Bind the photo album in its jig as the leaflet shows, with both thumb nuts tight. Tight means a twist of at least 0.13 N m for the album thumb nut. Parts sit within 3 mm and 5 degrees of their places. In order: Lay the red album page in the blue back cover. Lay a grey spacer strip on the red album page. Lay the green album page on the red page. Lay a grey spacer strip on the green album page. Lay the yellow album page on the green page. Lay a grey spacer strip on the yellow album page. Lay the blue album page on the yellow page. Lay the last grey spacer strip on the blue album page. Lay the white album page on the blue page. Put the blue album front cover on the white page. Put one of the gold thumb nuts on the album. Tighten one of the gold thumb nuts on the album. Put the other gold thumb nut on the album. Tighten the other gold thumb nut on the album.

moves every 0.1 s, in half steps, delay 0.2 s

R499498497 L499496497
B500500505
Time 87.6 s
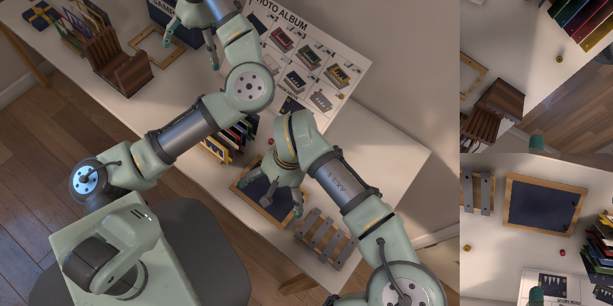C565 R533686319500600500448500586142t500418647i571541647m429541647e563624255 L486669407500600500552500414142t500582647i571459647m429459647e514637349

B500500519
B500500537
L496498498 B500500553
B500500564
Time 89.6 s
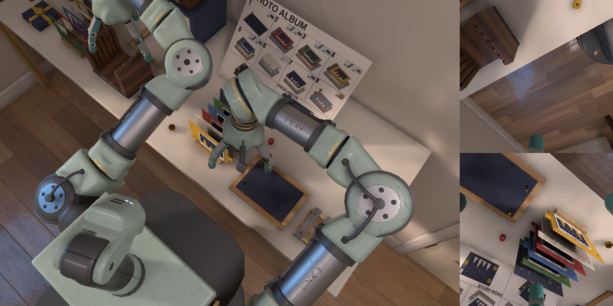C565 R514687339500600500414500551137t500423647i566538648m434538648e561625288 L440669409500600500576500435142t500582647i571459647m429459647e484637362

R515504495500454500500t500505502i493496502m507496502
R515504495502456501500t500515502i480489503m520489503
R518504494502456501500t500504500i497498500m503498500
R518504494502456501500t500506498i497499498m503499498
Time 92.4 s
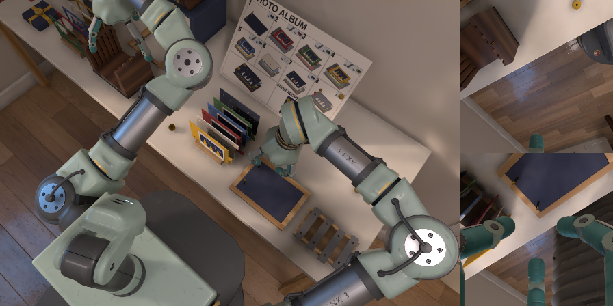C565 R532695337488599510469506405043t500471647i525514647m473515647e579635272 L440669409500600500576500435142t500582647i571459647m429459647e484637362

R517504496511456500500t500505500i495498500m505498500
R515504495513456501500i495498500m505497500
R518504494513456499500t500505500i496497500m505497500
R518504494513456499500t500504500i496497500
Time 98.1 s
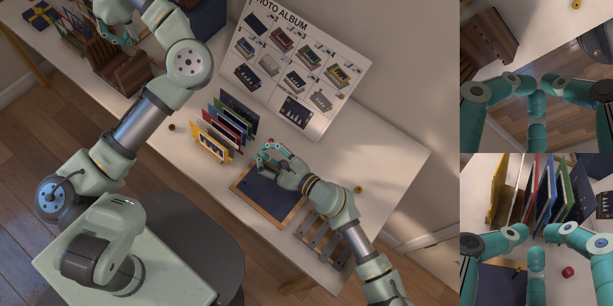C565 R529719353432530567572510569016t500484647i514508646m486508647e589703247 L440669409500600500576500435009t500515645i510495644m490495644e484637362

R474516522512490496500
R475514520
R481508516
hold
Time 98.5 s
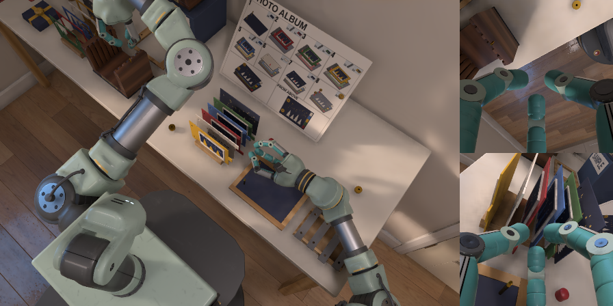C565 R525722357427524563565500576016t500484647i514508646m486508647e585710252 L440669409500600500576500435019t500518647i515491647m485491647e484637362

hold
hold
R499498497
hold
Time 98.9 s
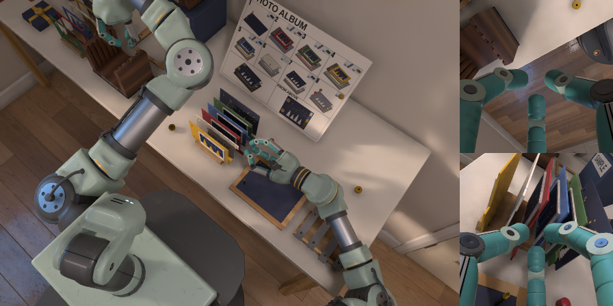C565 R523723358426524563565500576016t500484647i514508646m486508647e585710253 L440669409500600500576500435019t500518647i515491647m485491647e484637362

hold
hold
L497496497
L495496496
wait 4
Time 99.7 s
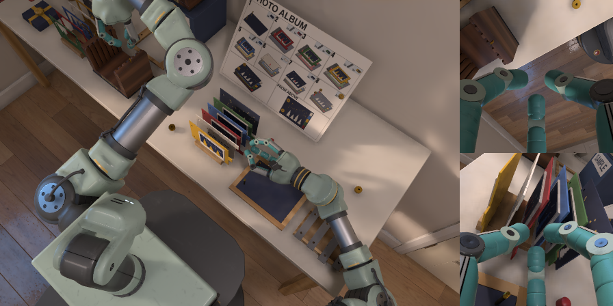C565 R524723358426524563565500576016t500484647i514508646m486508647e585710253 L440669409500600500576500435019t500518647i515491647m485491647e484637362

Le500496496
Le497478486
Le495460474
Le493446469
Le490440466
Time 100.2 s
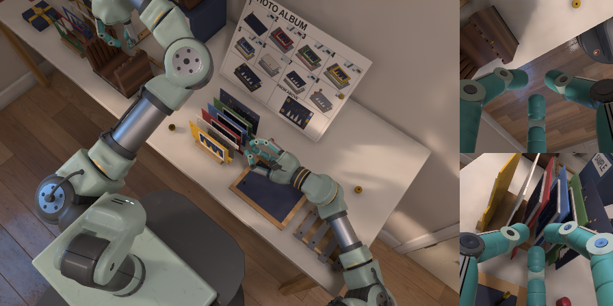C565 R524723358426524563565500576016t500484647i514508646m486508647e585711253 L439669409500600499576500435019t500518647i515491647m485491647e484633360

Le485436463
Le480436464
Le473434465
Le467434465
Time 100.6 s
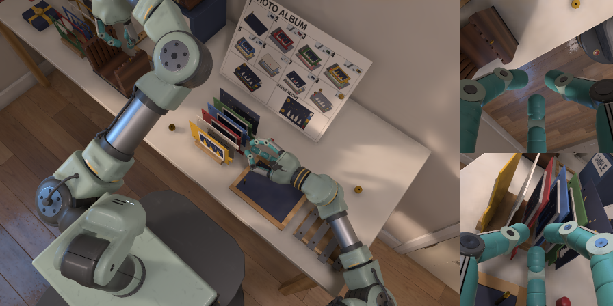C565 R524723358426524563565500576016t500484647i514508646m486508647e585711253 L439669409500600499576500435019t500518647i515491647m485491647e481623354

Le460432466
L505500493501500498500e461440469
L518504482499504493500
L532510470495506485500
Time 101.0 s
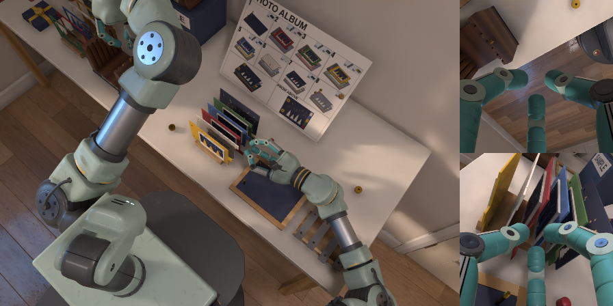C565 R524723358426524563565500576016t500484647i514508646m486508647e585711253 L440669409500600499576500435019t500518647i515491647m485491647e475611348

L542514461494508482500
L547514459493508480500e504488476
L548516457493508480500
L548516457494508478500
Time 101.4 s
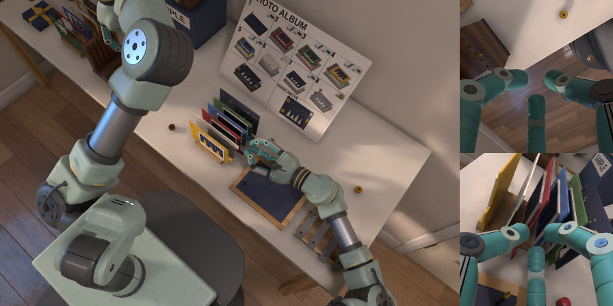C565 R524723358426524563565500576016t500484647i514508646m486508647e585711253 L446671403508600497573492432019t500518647i515491647m485491647e475608344

L546514456494508478500
L546514456493508480500
L548514457493508480500e506492481
L548516457491506479500
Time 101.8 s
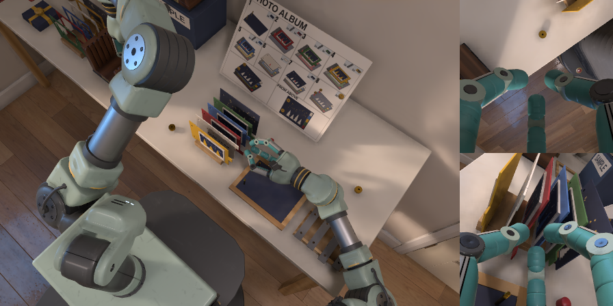C565 R523723358426524563565500576016t500484647i514508646m486508647e585711253 L454674397520598493568481429019t500518647i515491647m485491647e476606339

L546518456492506477500e499490482
L546518456494508478500e492486482
L546516456493508480500e488482482
L548516457493508480500e487482484
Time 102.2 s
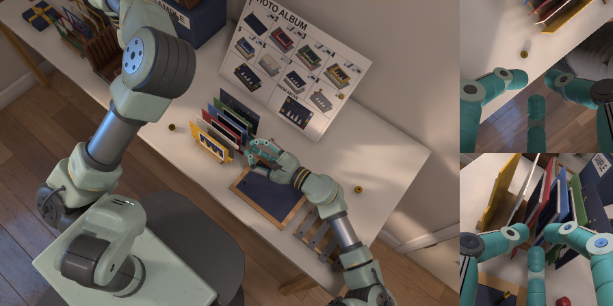C565 R524723358426524563565500576016t500484647i514508646m486508647e585711253 L463677390531594488563470428019t500518647i515491647m485491647e476604336

L546516456493508480500
L547516459493508480500e493492491
L545516458493508480500
L545516458493508480500e495494496
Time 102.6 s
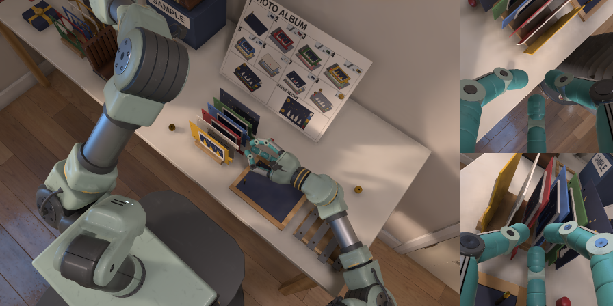C565 R524723358426524563565500576016t500484647i514508646m486508647e585711253 L471680383540590483555461426019t500518647i515491647m485491647e474601333

L545518458494508478500e493494497
L546516456494508478500
L548516457494508478500
L548516457493506480500
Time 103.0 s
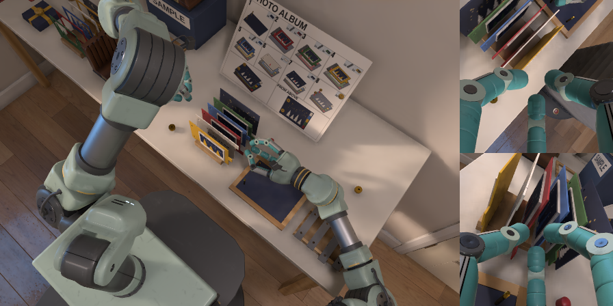C565 R524723358426524563565500576016t500484647i514508646m486508647e585711253 L479683376549584477547452426019t500518647i515491647m485491647e473600331

L547516459493506480500e505506504
L545516458491508479500
L545516458493508480500
L545516458493508480500
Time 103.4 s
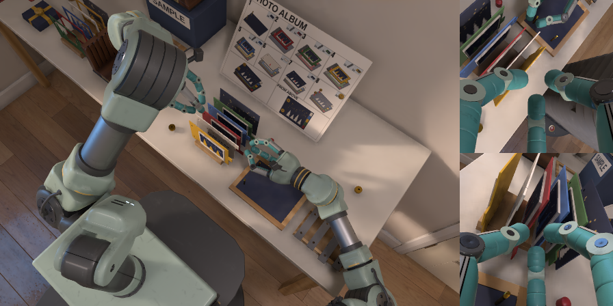C565 R524723358426524563565500576016t500484647i514508646m486508647e585711253 L488686369558577472538445426019t500518647i515491647m485491647e473600331

L547516459493508480500
L541514463492506482500
L528508475
L512502487499502493500
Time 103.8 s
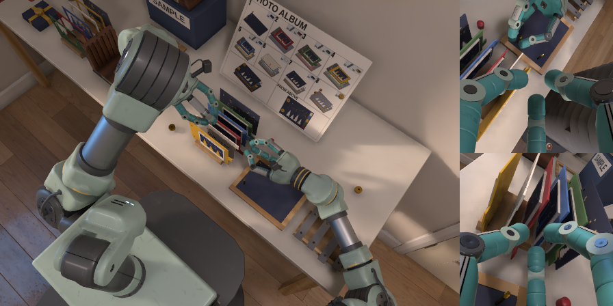C565 R524723358426524563565500576016t500484647i514508646m486508647e585711253 L496688362564569466528438427019t500518647i515491647m485491647e475602331

Le498500506
hold
hold
hold
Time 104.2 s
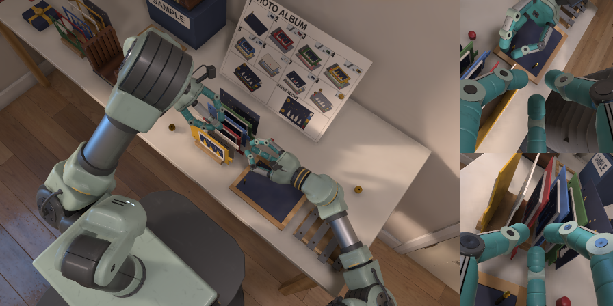C565 R524723358426524563565500576016t500484647i514508646m486508647e585711253 L497689361566567465526437427019t500518647i515491647m485491647e475602332

Rt500502500i499499500m502499500
R495498502t500503498i497498498m504498498
R491500505t500501500i499499500m501499500
R488502508t500503498i496498498m504498498
R488502508t500506497i492496496m508496496
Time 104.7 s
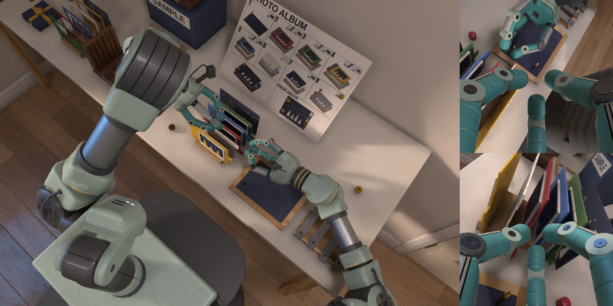C565 R523723358426524563565500576012t500486646i512507645m488507646e585711253 L497689361566567465526437427019t500518647i515491647m485491647e475602332

R488502508t500510495i488493493m513493493
R488502508t500508497i491494495m510494495
R487502510t500494504i506503504m494504504
R487502510m493504504
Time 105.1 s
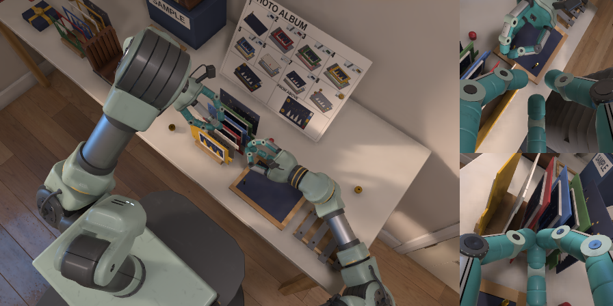C565 R522724360426524563565500576000t500492643i507503642m494503643e584711255 L497689361566567465526437427019t500518647i515491647m485491647e475602332

R487502510e496500516
R487502510
R487502510
R487502510
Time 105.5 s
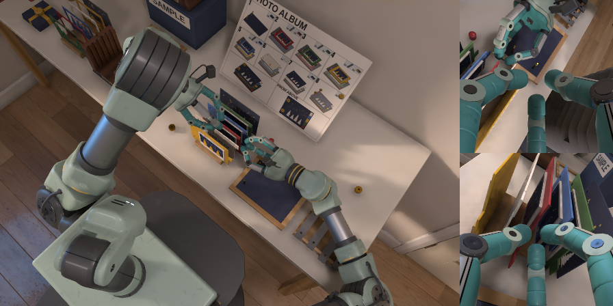C565 R520725362426524563565500576012t500485647i512507646m488507647e583711257 L497689361566567465526437427019t500518647i515491647m485491647e475602332

R486502507
R489502506
R489502506
R491500505
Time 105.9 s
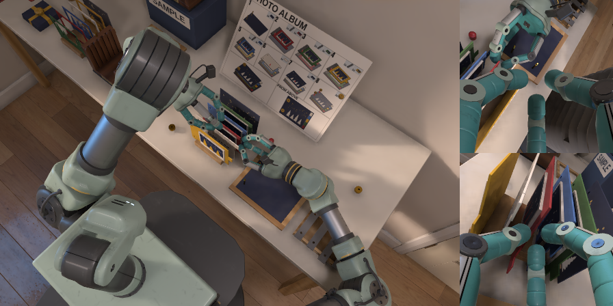C565 R518726363426524563565500576013t500485647i513507646m488507647e582712259 L497689361566567465526437427019t500518647i515491647m485491647e475602332

R491500505
R491500505
R491500505
R491500507
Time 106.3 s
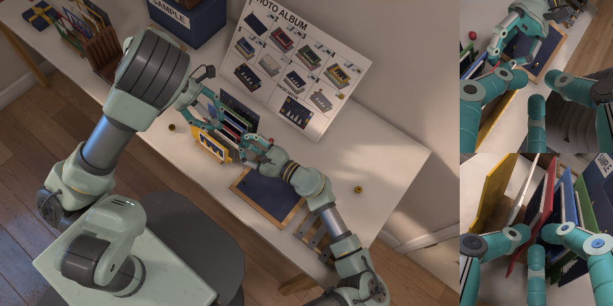C565 R517726364426524563565500576013t500485647i513507646m488507647e582712260 L497689361566567465526437427019t500518647i515491647m485491647e475602332

R491500507
R491500507
R491500505
hold
